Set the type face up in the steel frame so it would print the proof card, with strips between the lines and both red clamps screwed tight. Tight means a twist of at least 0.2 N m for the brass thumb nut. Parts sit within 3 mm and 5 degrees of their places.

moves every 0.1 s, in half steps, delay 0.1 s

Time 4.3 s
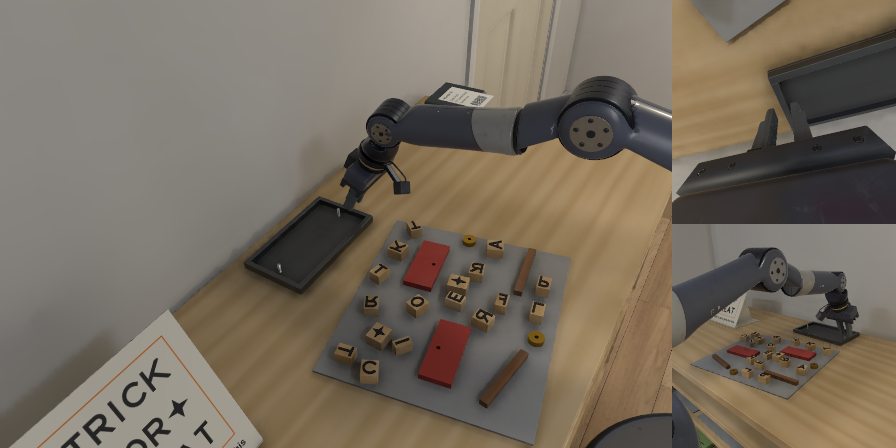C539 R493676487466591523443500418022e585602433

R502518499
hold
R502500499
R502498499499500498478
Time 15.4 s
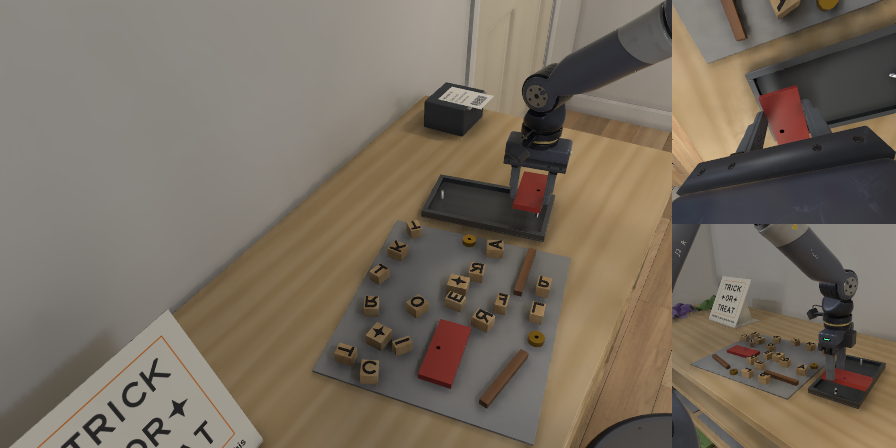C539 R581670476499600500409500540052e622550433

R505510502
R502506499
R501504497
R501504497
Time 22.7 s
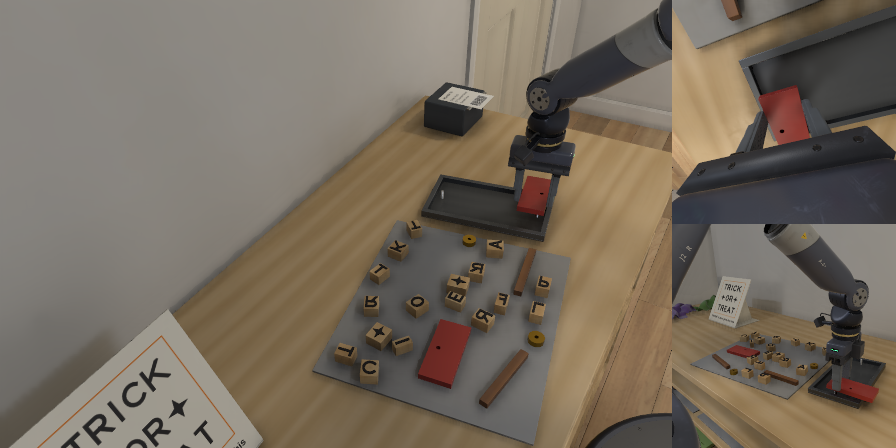C539 R584674480499600497409500541052e622553438

hold
R503494501
R503496501
hold
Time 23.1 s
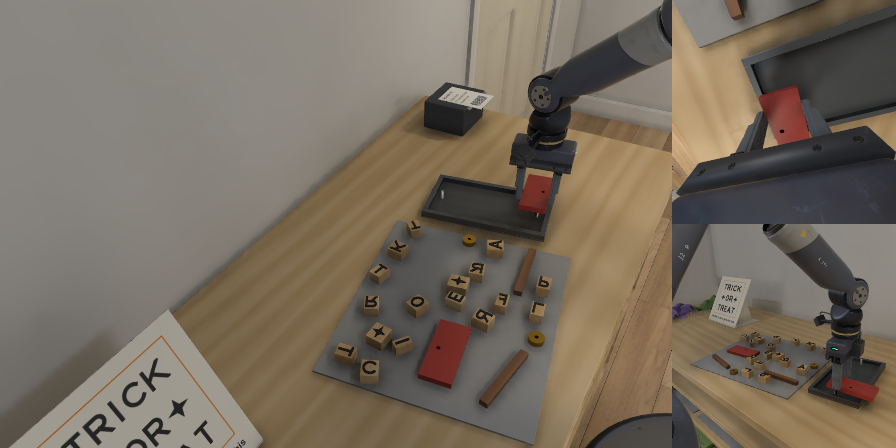C539 R584673480499600497409500541052e622553437

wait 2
R500498500498500501500
R500500500
R501502502
R502504499
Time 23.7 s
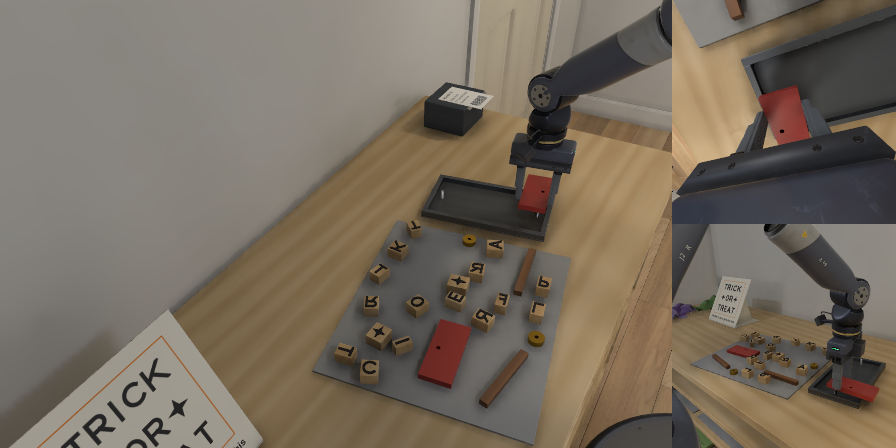C539 R584674480498600496409500541052e622553438

R502504499
R502504499
R502504499
hold
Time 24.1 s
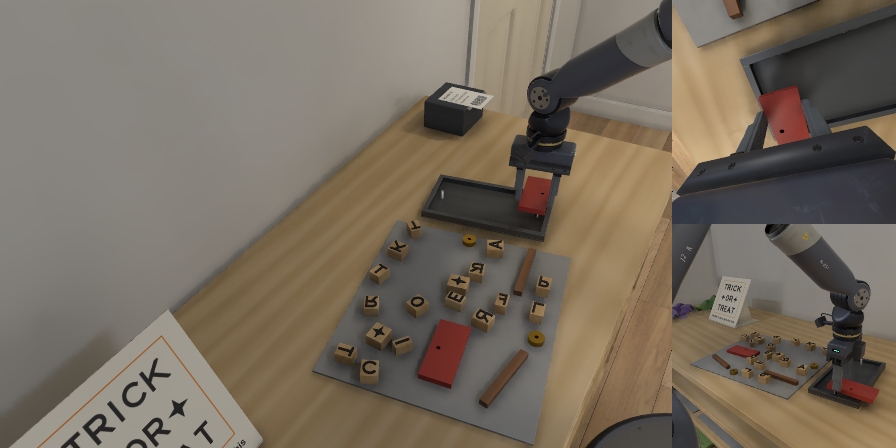C539 R584674480498600496409500541052e622554438

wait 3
R502500499
R502496499
R502492499
R500488500
hold
R502494499
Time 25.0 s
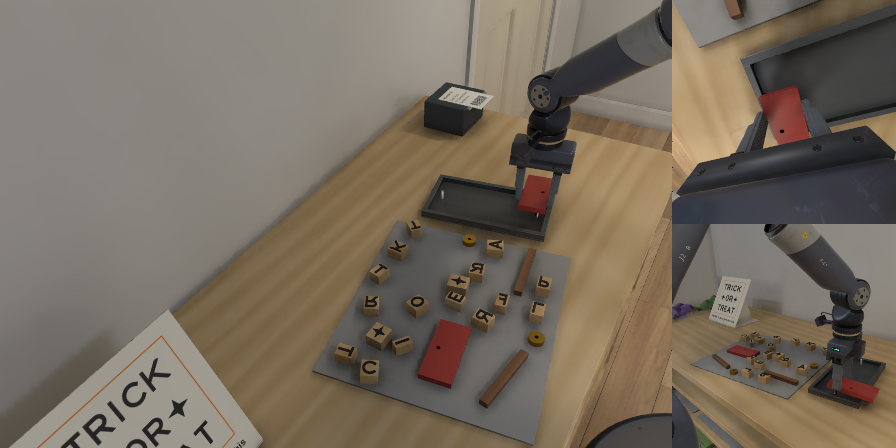C539 R584673480498600496409500541052e622553438

hold
hold
hold
R502500499
R502504499
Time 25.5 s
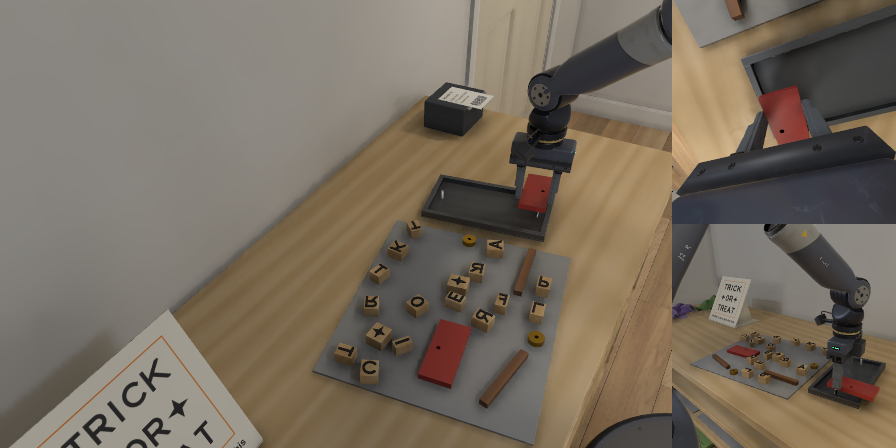C539 R584673480498600496409500541052e622553438

R502504499
R502504499
R503504501
R502506499
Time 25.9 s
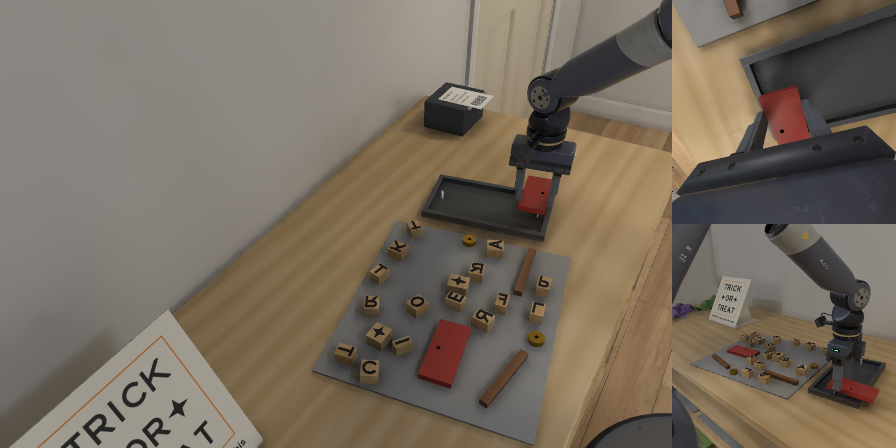C539 R584674480498600496409500541052e622553438

hold
R502506499
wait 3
R502502499
R502496499
R503492501
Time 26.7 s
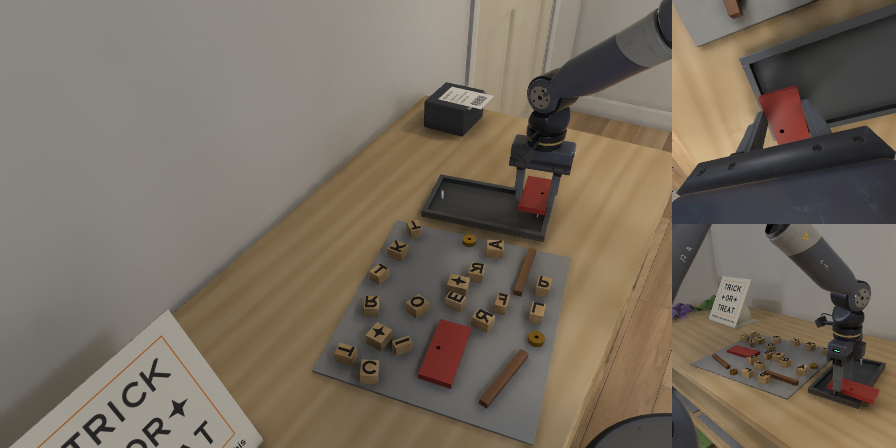C539 R584674480498600496409500541052e622554438

R503490501
hold
R502494499
hold
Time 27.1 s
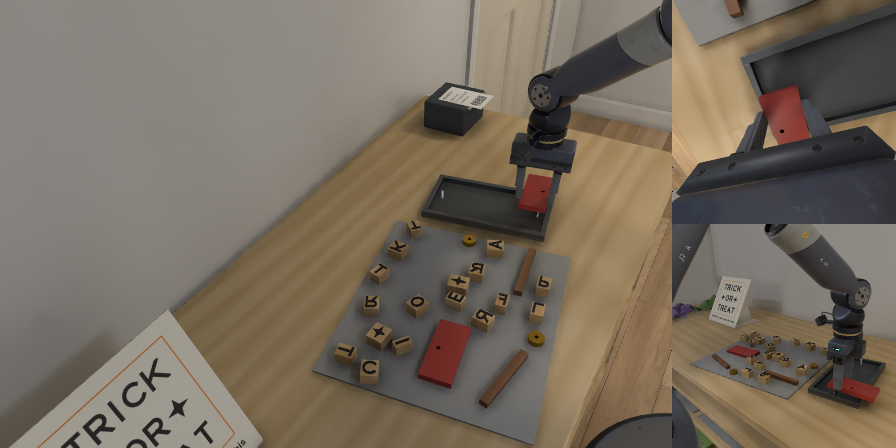C539 R585673480498600496409500541052e622553438

hold
hold
R495496487502500499500
R490492474504500499500
R487492466
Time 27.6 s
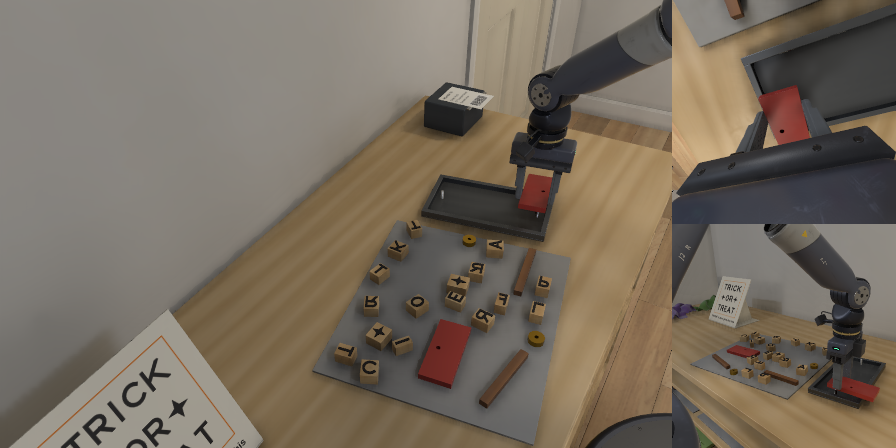C539 R584673479499600496409500541052e622553437

R486496467504500499500
R487500471
R492502478502500499500
R497502486
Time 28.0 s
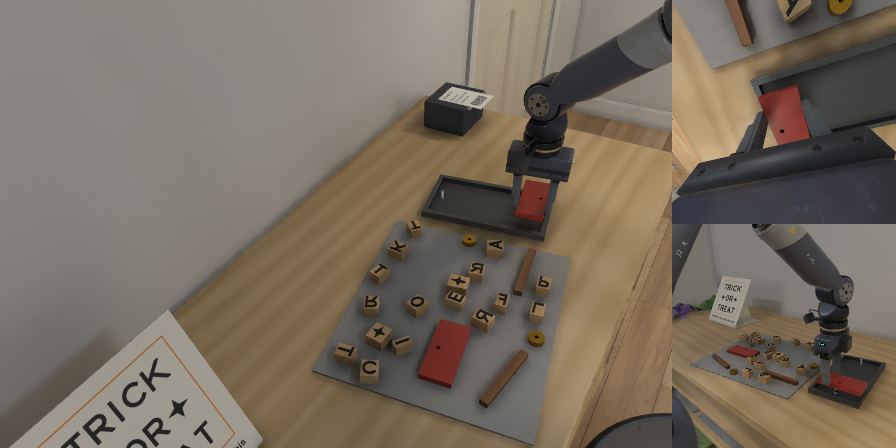C539 R581673472500600499409500541052e620551432

hold
R502498499
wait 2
R502500499
R502502499502500499500
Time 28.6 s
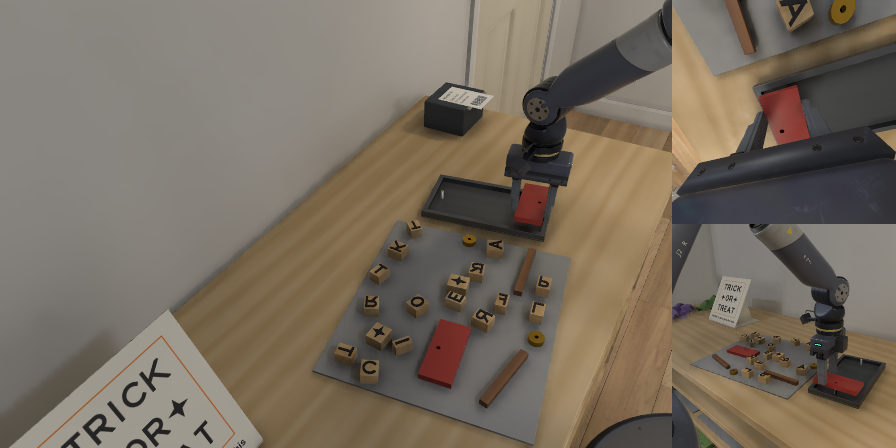C539 R580673471500600499409500541052e619551432

R502502499
R502502499
R502504499
R502506499
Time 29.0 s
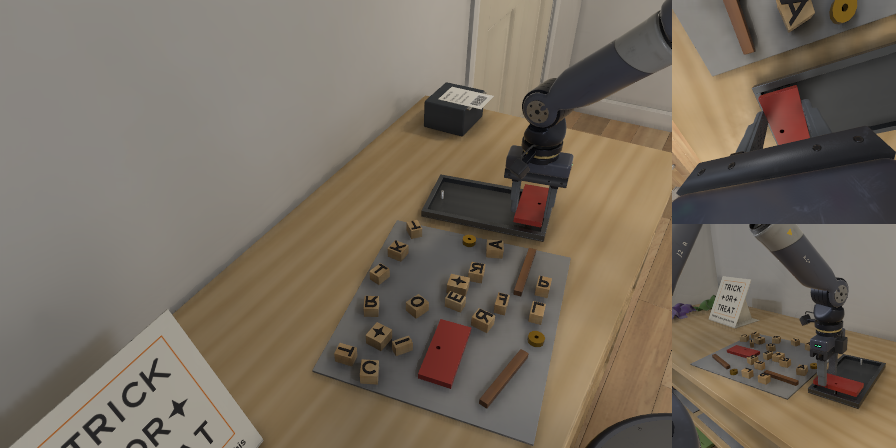C539 R580674471500600500409500541052e619551432

R500504500
hold
R502498499
hold
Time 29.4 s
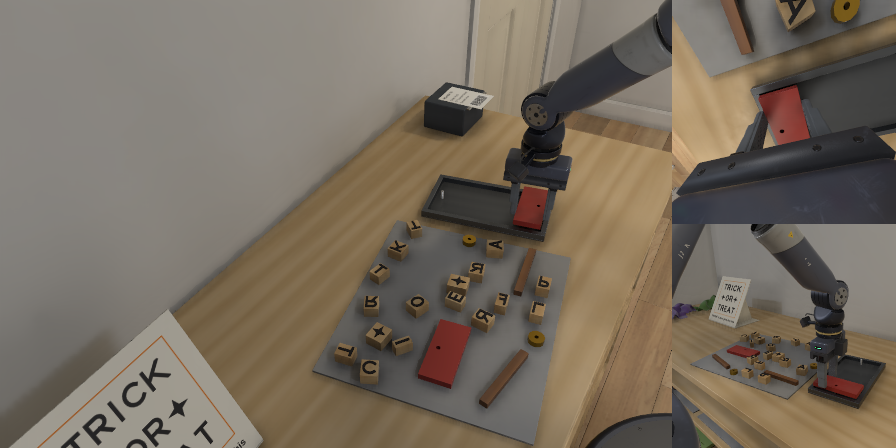C539 R580676471500600499409500541052e618552433

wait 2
R502502499
R502508499
R502512499
R502510499
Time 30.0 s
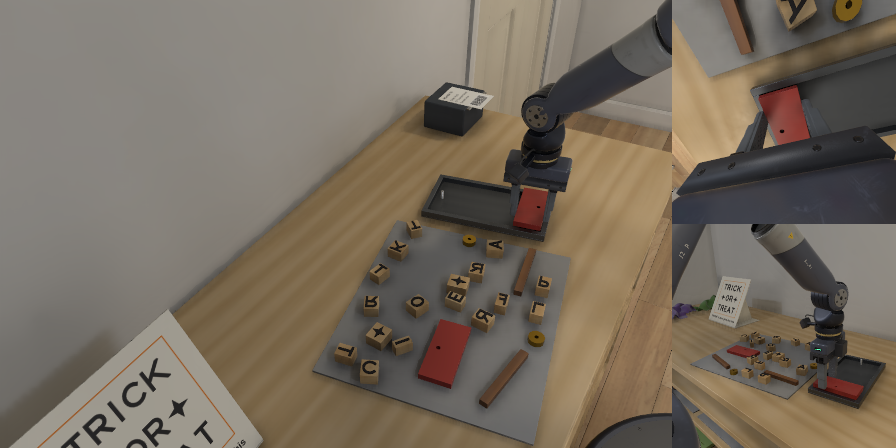C539 R580677471500600500409500541052e618552433

R502506499
hold
hold
hold
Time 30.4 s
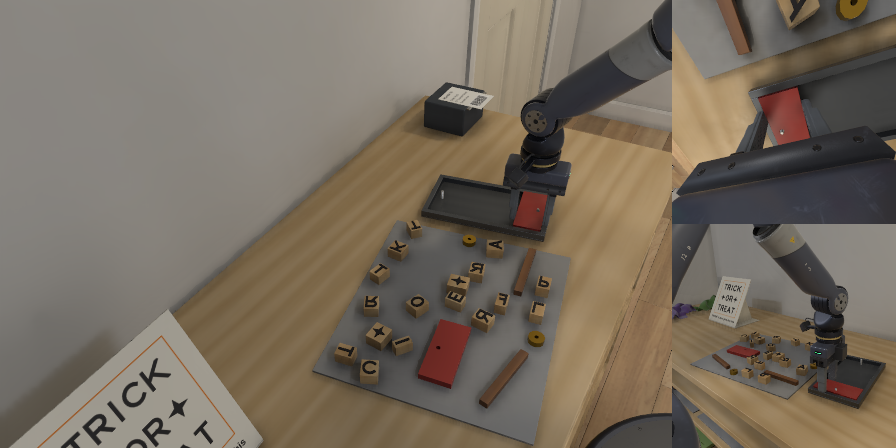C539 R580679471500600499409500541052e617553434

R502498499500500500515
R502498499500500500506
hold
hold
R501490497
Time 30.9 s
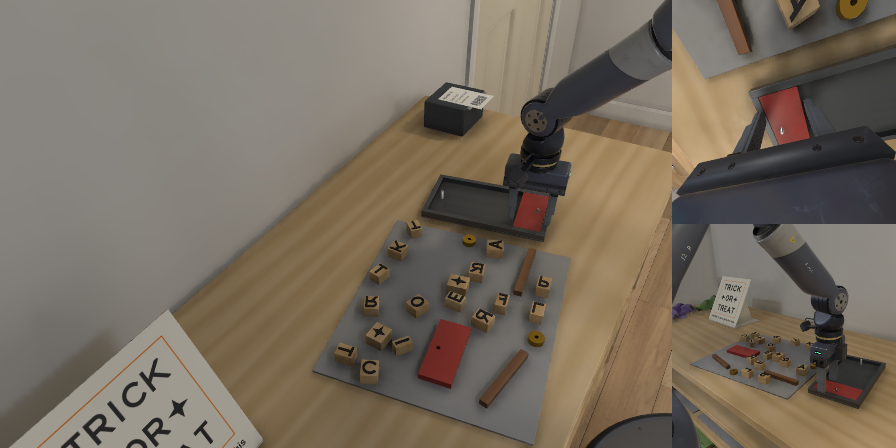C539 R580678471500600499409500541058e617553434

R501470497
R489458483
R471458455
R456472433
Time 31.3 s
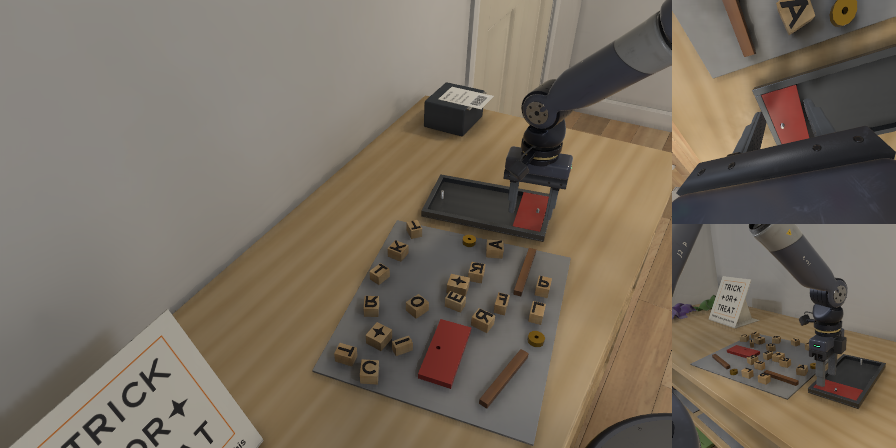C539 R579673469500600500409500540058e619550431

R448486419
R444496412501500502504
R444500412
R444500412
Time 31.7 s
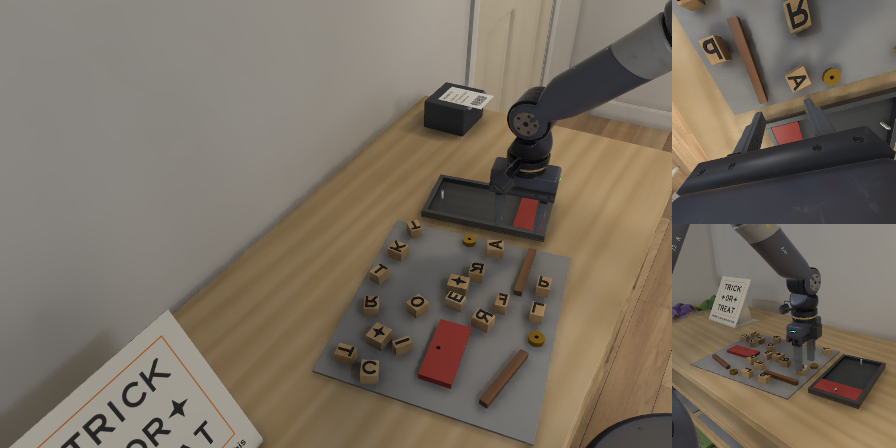C539 R568669452500600500409500541061e615548421

R444498414498502501500
R444498414
R443498415
R440498414500500500500
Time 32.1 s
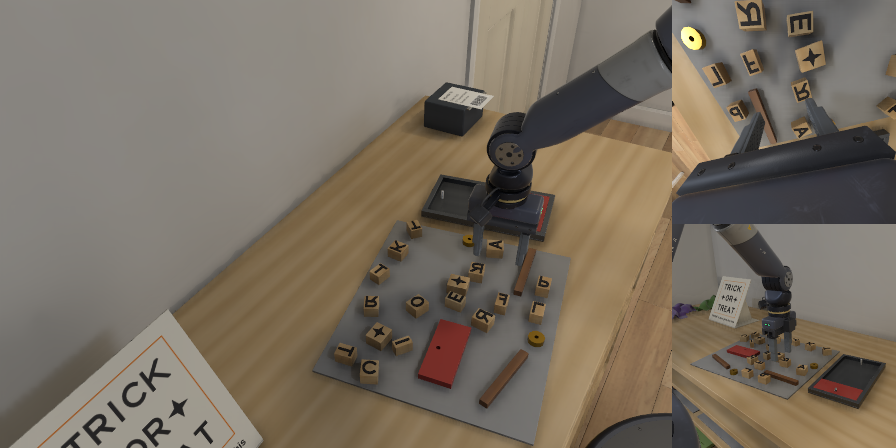C539 R555669433500600500409500541062e608549411

R442498413
R442500413
R444500412
R444500414
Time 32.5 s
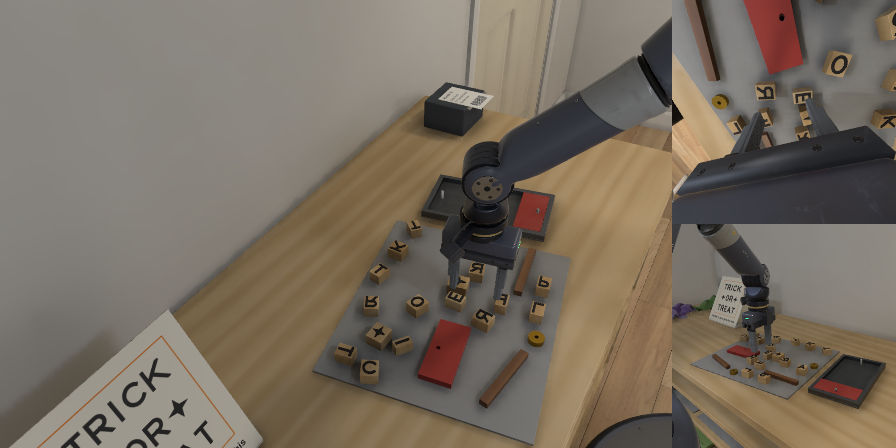C539 R542669414500600500409500541062e601552401

R449500421498502501500
R460504438
R474512459
R488512479
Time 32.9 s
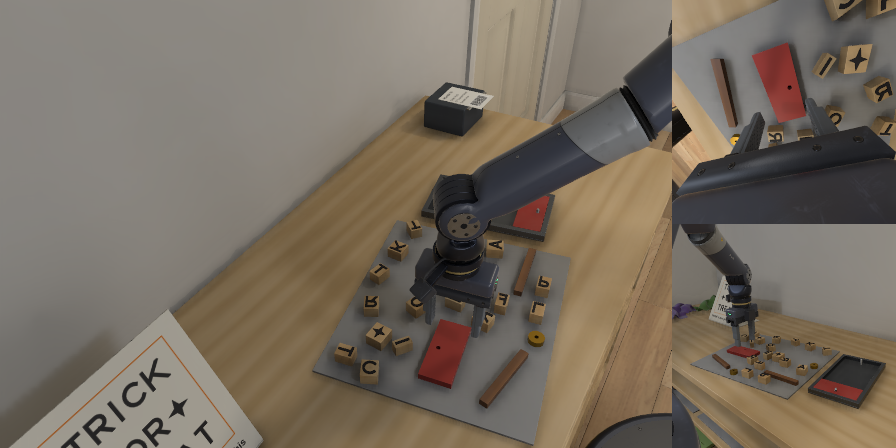C539 R529671395500600500409500542062e594558392

R495506491
R499502498
hold
hold
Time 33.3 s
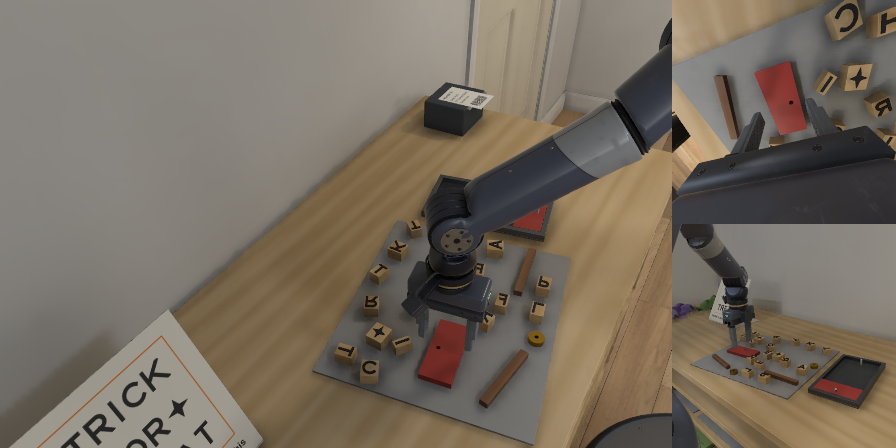C539 R528672393500600500409500542062e593559391

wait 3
R503498501
hold
hold
R503512503
R505528502
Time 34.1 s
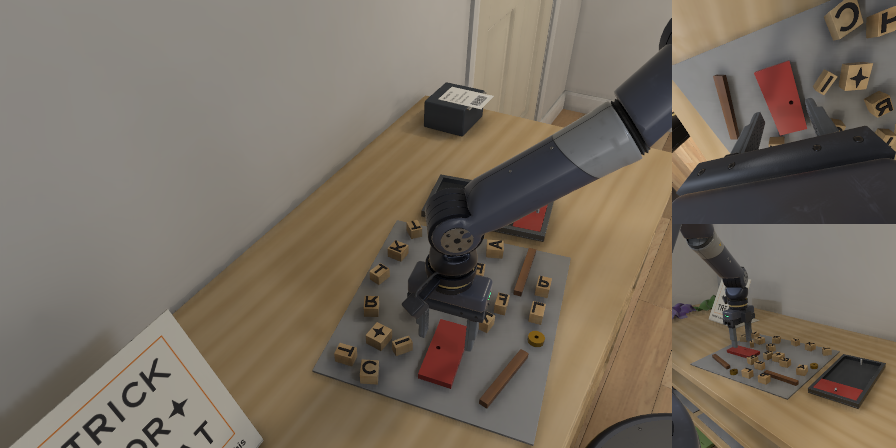C539 R528673394500600500409500542062e593560391

R503532501
R503528501501498502500
R503518501
R504506499500500500500
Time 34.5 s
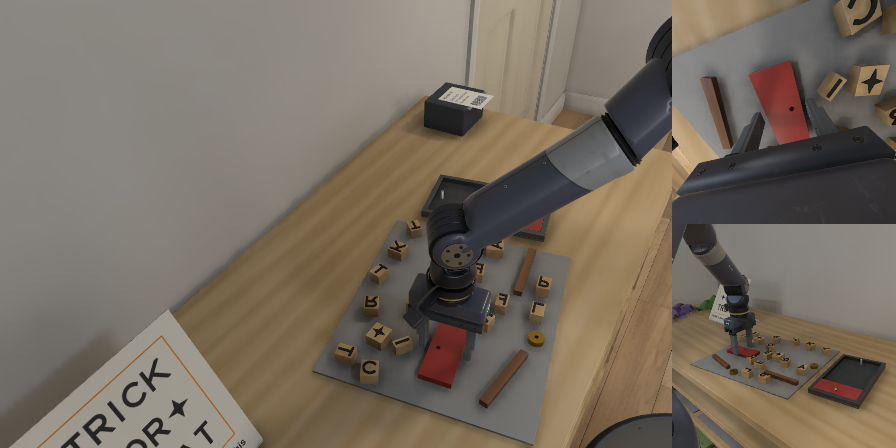C539 R529680394500600500409500541062e590563392

R502498499
hold
R503498501500500500481
hold
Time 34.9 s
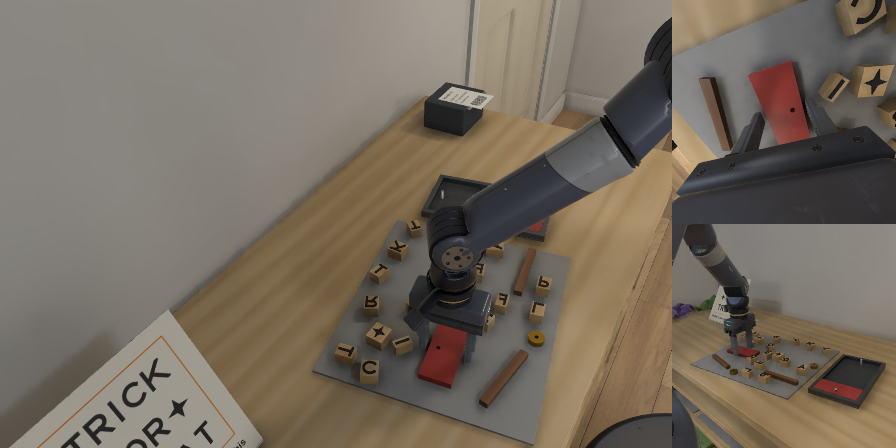C539 R529680394500600500409500542057e590563391

hold
hold
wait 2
R502480499
R502460506
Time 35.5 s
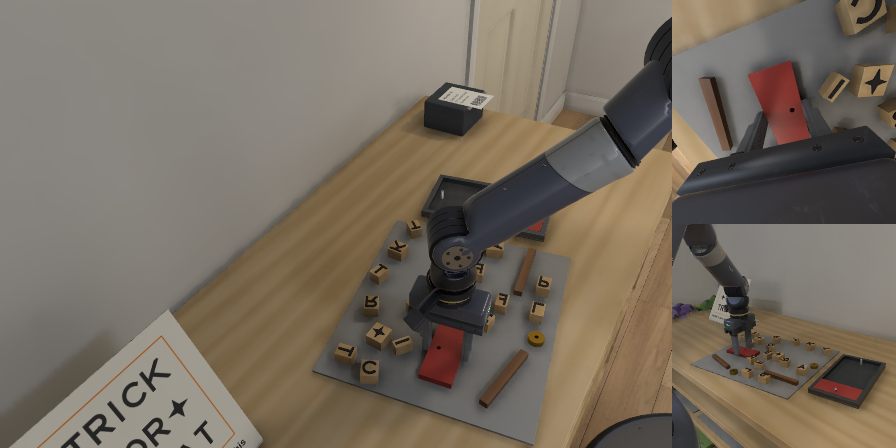C539 R529680394500600500409500542052e590563391

R505448526
R509448552
R514468578
R517488596
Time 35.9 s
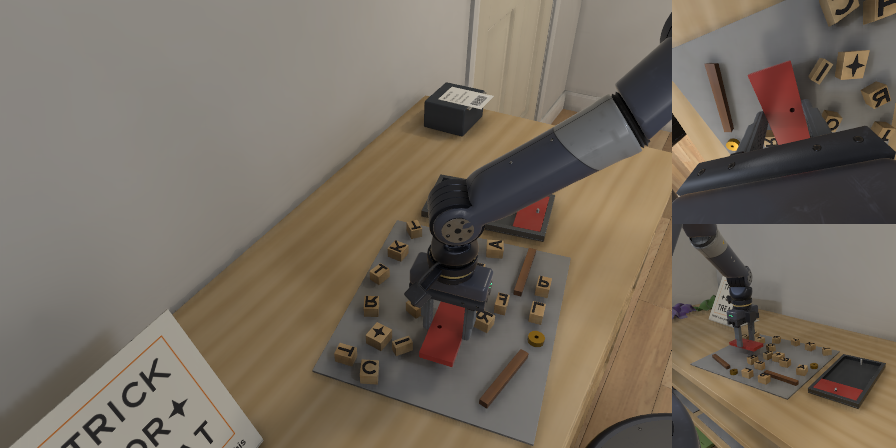C539 R529670400500600500409500542052e595558394

R519500602
R518498604
R518498606
R517498603
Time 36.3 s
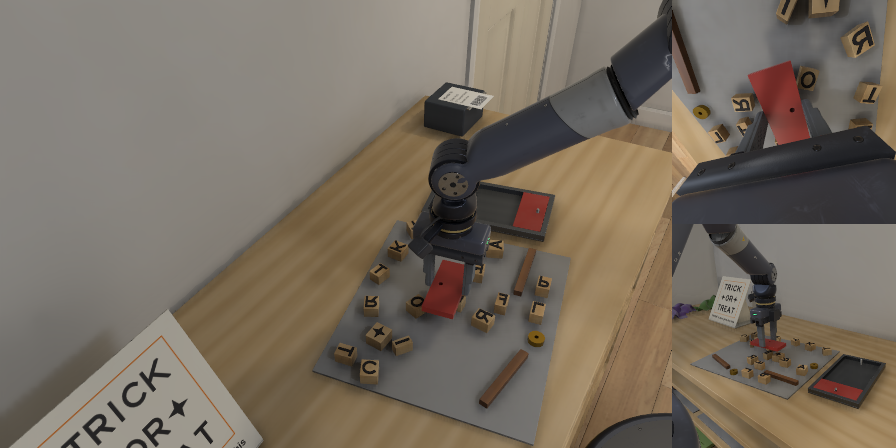C539 R533669425500600499409500542052e597558409

R518498604502498499500
R519496604
R519496604
R518498606501500502500
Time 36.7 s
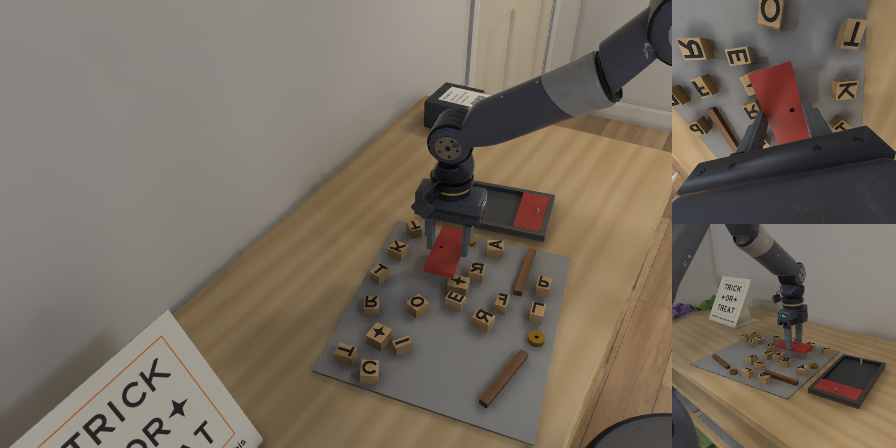C539 R537669448501600500409501541052e599561420

R518498606
R519498602
R519496602
R519498604
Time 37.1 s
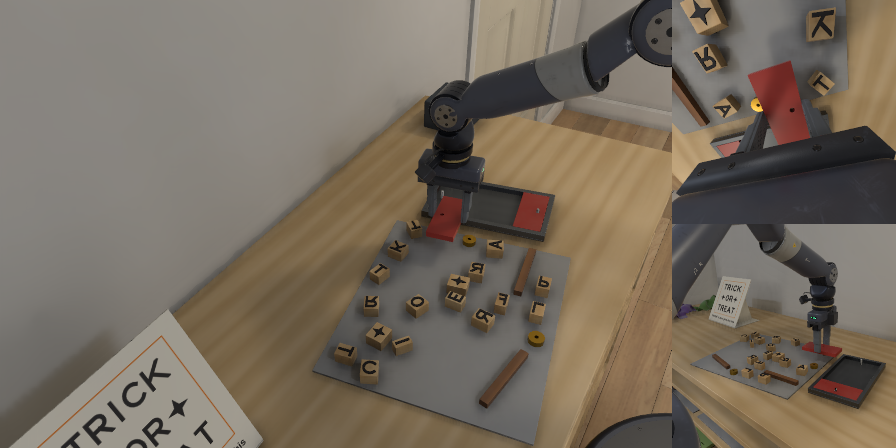C539 R540670471500600500409500541052e601568432

R519500597
R518500587500498500500
R511504564
R506510540
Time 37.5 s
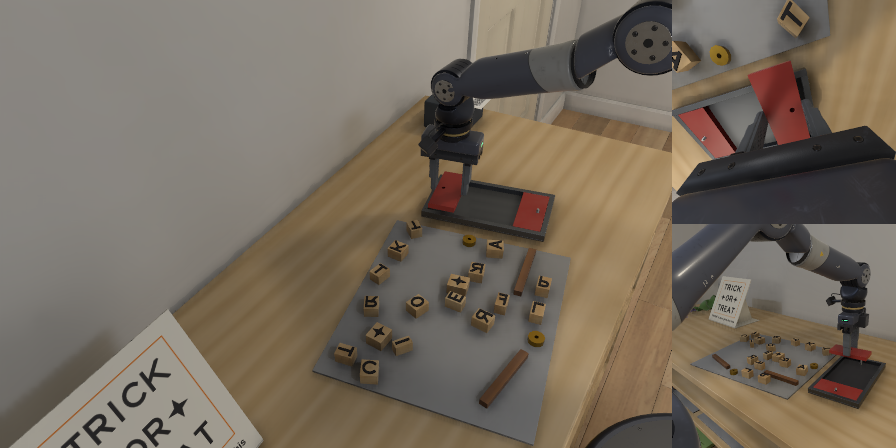C539 R544670490500600500408500540052e602574440

R504510516
R503506503
R502506499
R502506499
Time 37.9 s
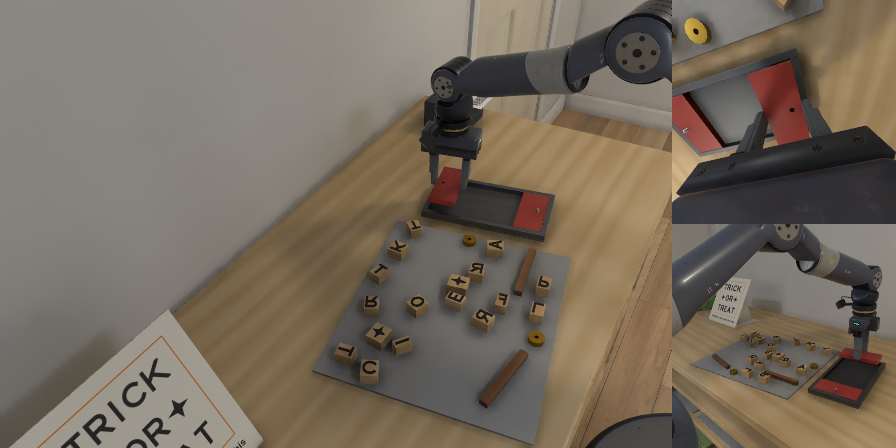C539 R544672495500600500408500540052e602579443

hold
R502500499
hold
hold
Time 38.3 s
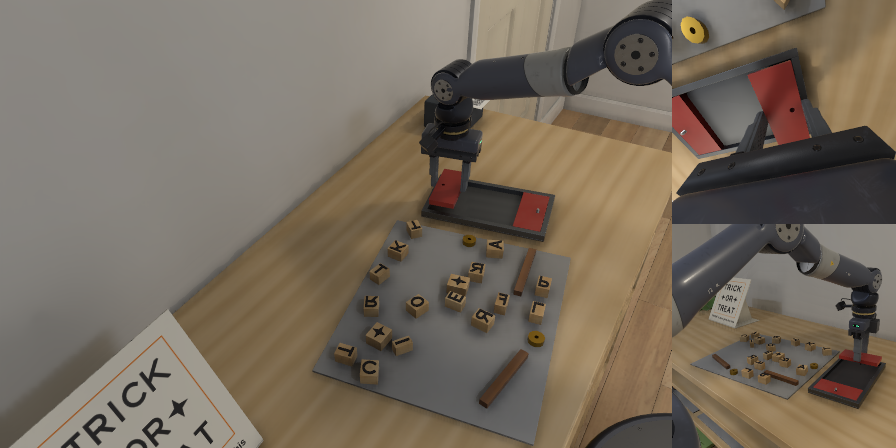C539 R544674495500600500408500540052e601579444

hold
hold
hold
R501496497
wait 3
R502500499502500499500
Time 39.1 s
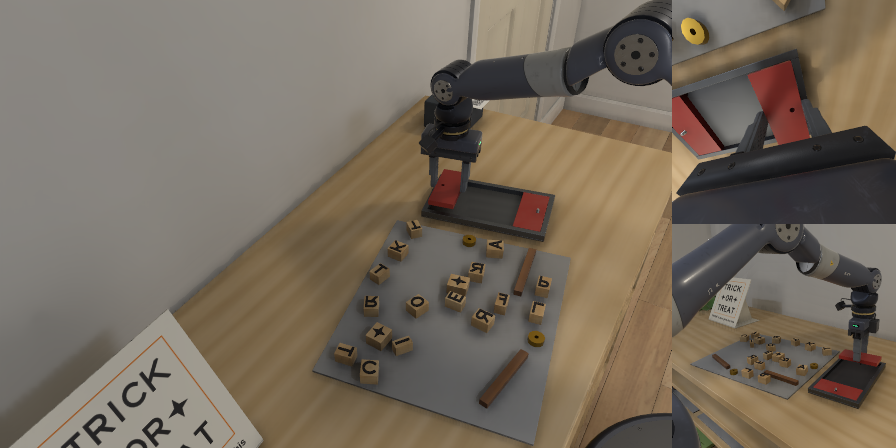C539 R544674495500600500408500540052e601579444

R502502499
R502502499502500499500
R502502499
R502502499
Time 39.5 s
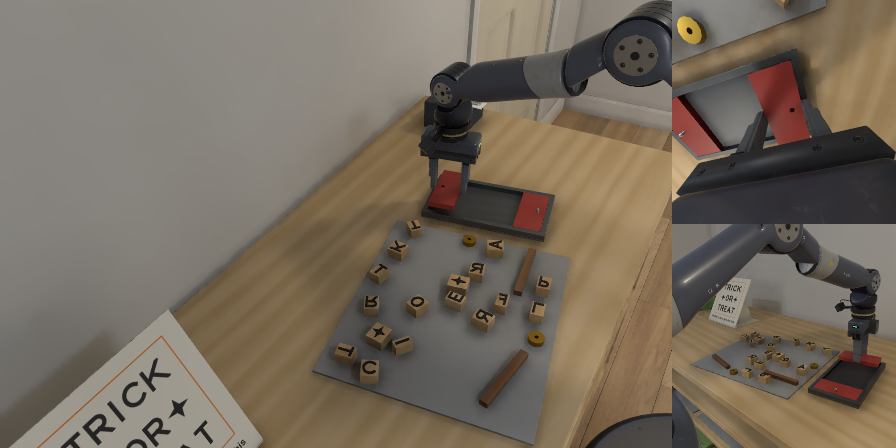C539 R544675495501600501408500540052e601580443

R502504499
hold
R499502498
hold
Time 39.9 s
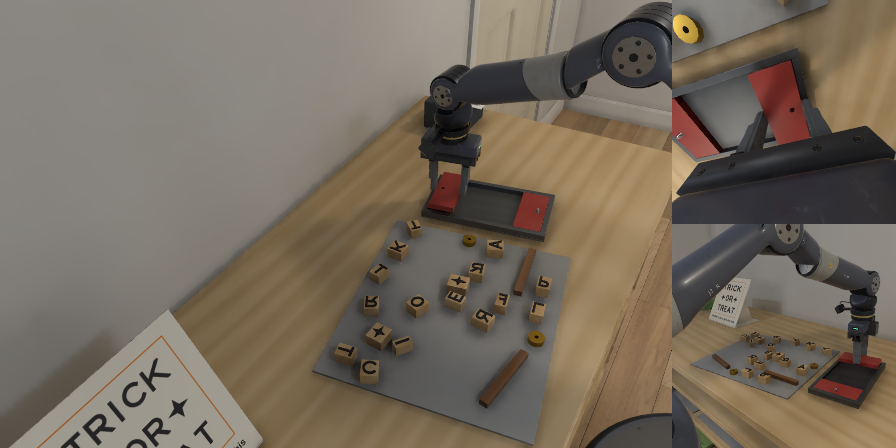C539 R544676495501600501408500540052e601580443

hold
R501496497
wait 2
R502502499
R504506499
R504508499
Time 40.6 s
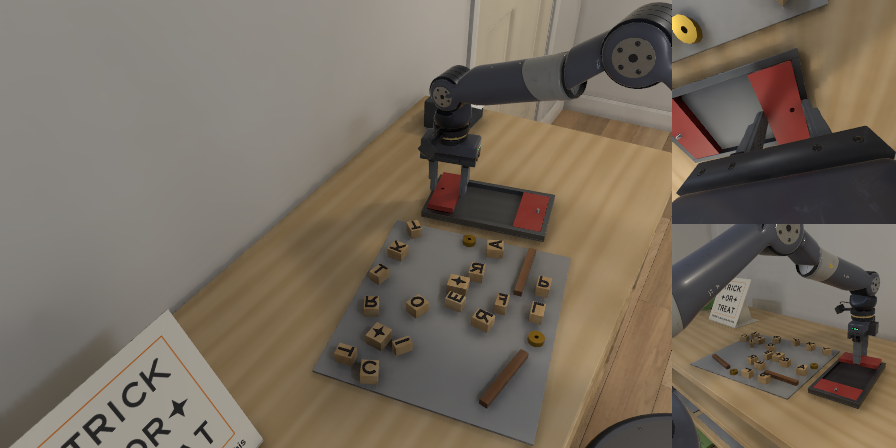C539 R544676495501600501408500540052e601580444

R503510497
R501510497
R501508497
hold
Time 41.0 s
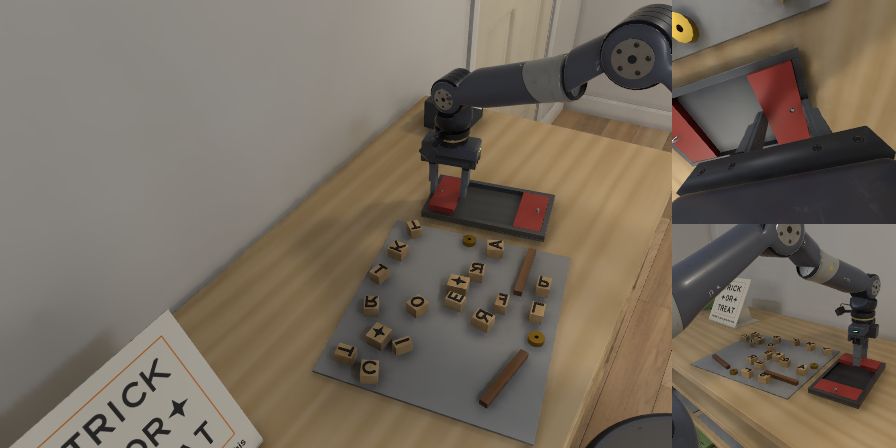C539 R544678495501600501408500540052e600582444

hold
R502498499
R503498501
hold
R503498501500500500514
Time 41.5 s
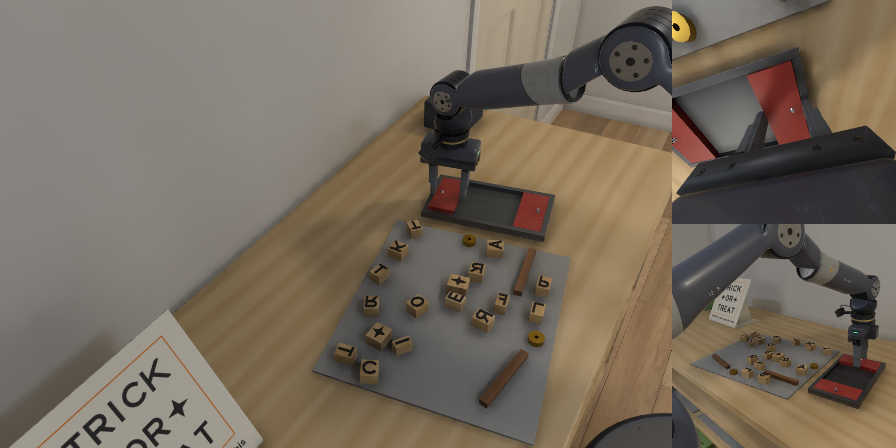C539 R544678495501600501408500540052e600582444

R502498499500500500506
hold
hold
R502496499
